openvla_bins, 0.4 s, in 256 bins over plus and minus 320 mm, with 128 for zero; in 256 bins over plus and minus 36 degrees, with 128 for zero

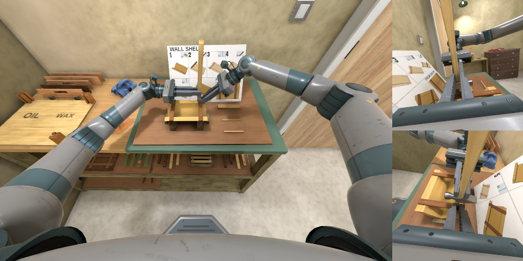R 34 -157 739, -71 44 55, -1 -79 61, 10. L 12 -191 698, 100 0 2, 1 79 -61, 15. Base. Head 0 52. Camera 598, 0 -61 -79

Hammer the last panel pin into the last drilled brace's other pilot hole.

135 126 126 128 126 130 20 128 128 128 128 128 128 0 128 128 128 128 128
